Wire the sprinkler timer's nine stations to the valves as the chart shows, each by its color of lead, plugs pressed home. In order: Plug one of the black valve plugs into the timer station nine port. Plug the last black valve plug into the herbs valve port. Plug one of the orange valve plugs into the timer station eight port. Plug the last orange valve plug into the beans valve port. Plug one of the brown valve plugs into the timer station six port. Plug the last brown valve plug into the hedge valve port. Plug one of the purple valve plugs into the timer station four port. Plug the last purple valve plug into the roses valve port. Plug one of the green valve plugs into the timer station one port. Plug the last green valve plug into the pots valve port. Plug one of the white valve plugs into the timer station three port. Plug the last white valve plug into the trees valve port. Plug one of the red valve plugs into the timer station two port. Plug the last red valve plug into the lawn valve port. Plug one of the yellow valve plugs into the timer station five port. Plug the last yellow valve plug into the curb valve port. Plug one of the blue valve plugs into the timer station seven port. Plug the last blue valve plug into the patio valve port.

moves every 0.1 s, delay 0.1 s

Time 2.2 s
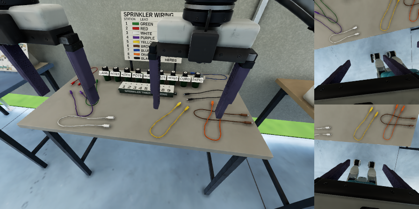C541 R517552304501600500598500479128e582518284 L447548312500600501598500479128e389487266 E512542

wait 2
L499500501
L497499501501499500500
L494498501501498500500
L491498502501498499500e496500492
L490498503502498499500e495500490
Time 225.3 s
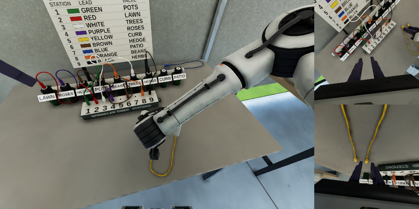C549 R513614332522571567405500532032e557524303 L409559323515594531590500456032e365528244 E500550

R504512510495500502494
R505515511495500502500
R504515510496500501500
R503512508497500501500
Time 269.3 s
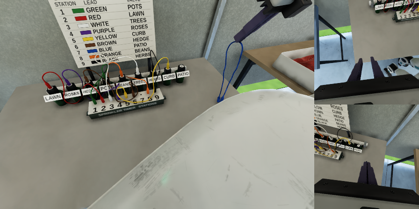C549 R570548365482585549593498537001e618549302 L372559239491594534596500527032e391529151 E459550

R489507446492478496500e511493477
R490510454493480496500e510492476
R492514465494483497500e509493475
R497521485495488497500e509493474
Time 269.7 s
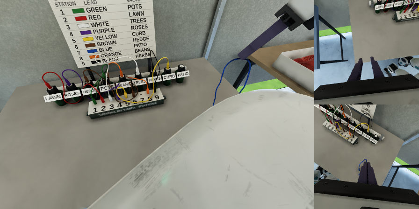C549 R565552340474591532574498567001e622547292 L372559239491594534596500527032e391529151 E459550

R502527504496493498500e507487475
R505532519497497498500e506484479
R507534528498499498500e503486490
R508536534498500498500e499491505
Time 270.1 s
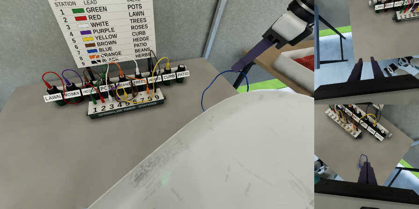C549 R566564343475594524567499574001e626542281 L372559239491594534596500527032e391529151 E459550

R509538538497501497500e497495516
R510539539498501496500
R511539539498500496500
R511539538498500497500
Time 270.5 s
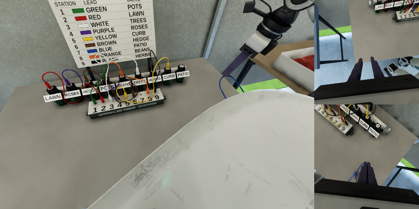C549 R570581359479596519567500574001e625538286 L372559239491594534596500527032e391529151 E459550

R510540537498501497500
R510540537498501496500
R509540536499500496500
R510539535499500497500
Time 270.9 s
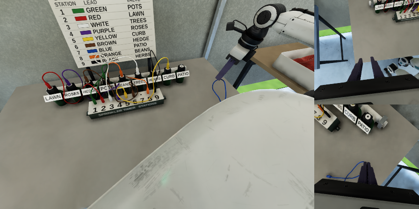C549 R574596373483597515567501574001e621536298 L372559239491594534596500527032e391529151 E459550

R511537534499501497500
R510534532499501497500
R507531530499500497500
R504526525499500497500
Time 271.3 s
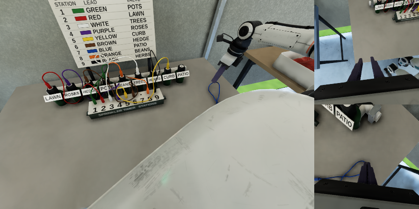C549 R579615389487599511567501574001e614535311 L372559239491594534596500527032e391529151 E459550

R503520520
R502512513
R501506507500500499523
R501503503500500499500
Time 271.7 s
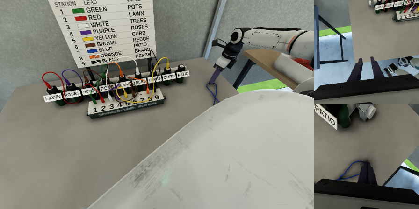C549 R580622397489599510567500574002e607536320 L372559239491594534596500527032e391529151 E459550

hold
hold
hold
hold
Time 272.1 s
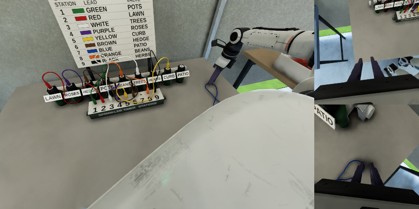C549 R580622397490599510567499574024e606536321 L372559239491594534596500527032e391529151 E459550

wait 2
R499494499498502498500
R499485498496504497505
R499472496494507495500
R501461490491510492500
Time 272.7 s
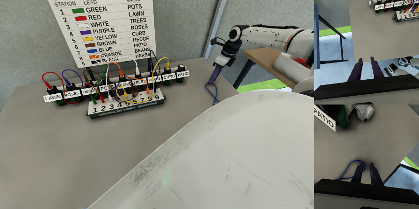C549 R580619397492599508569500572025e605536322 L372559239491594533596500527032e391529151 E459550

R501455481488512489500
R501457476487513489500
R501473483491509493500
hold
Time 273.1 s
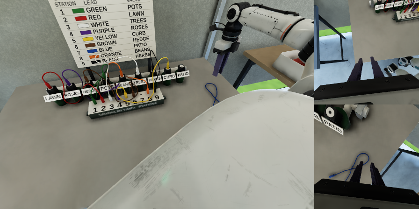C549 R581601390506600492580500559029e602535325 L372559239491594533596500527032e391529151 E459550

hold
hold
Re500503500
hold
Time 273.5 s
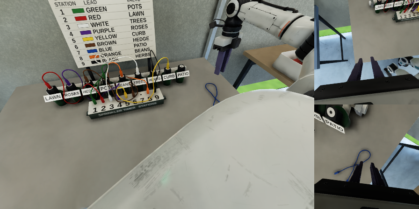C549 R581599388508599489582500557029e601535326 L372559239491594534596500527032e391529151 E459550

R500499500
hold
hold
Re500500500
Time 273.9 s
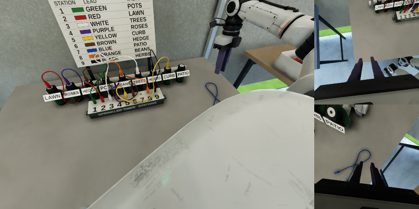C549 R581598388508599489582500557029e601535326 L372558239491594534596500527032e391528151 E459550

Re500500501
Re500500500
Re500500500
Re500500500
Re500500500
Re500500500
R502495487496503498503
R505486466489510493500e504499497
R507483448484515491500e507498494
R508489437482516491500e512498488
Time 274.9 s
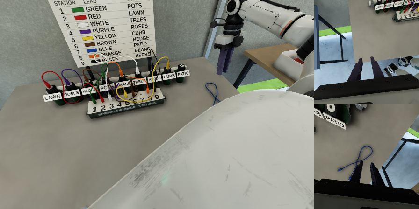C549 R582595381512597481586500551029e602535325 L372558239491594534596500527032e391528151 E459550

R508496433481515492500
R508500434481515493500
R506506442483513495500e513485483 Le500505502
R507513446485512496500e502455489
